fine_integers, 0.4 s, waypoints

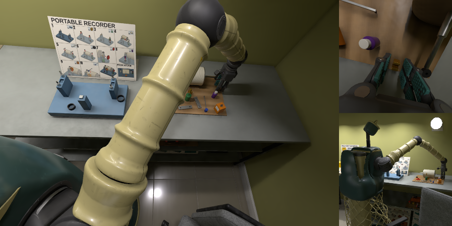R 864 -537 38, 0 0 -100, 97 26 0, 34. Base. Camera 156 -325 752, 51 4 -86, 27 -96 11
86409,-53713,3799,-19167,-24881,51,3427,0,0,0

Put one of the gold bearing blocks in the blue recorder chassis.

86363,-53597,3696,-19173,-24894,48,3427,3,0,0
